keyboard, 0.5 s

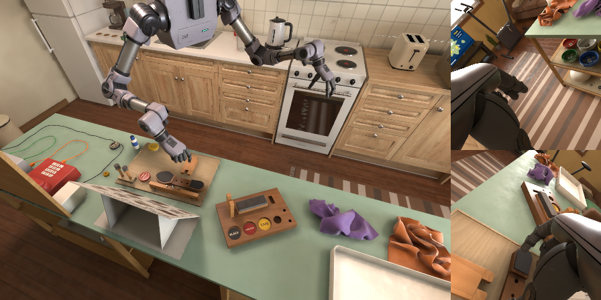R -217 753 669, 0 100 0, 91 0 -41, 46, tips 15 5 124, 24 87 126, 5 44 74, -11 40 66, -27 38 59. L 508 637 1057, 0 100 0, -67 0 74, 96, tips 15 12 123, 26 -105 124, 5 -106 125, -16 -106 122, -40 -102 103. Base. Camera 892, -1 72 69, 100 1 0

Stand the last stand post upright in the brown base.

B -20 -12 0.0
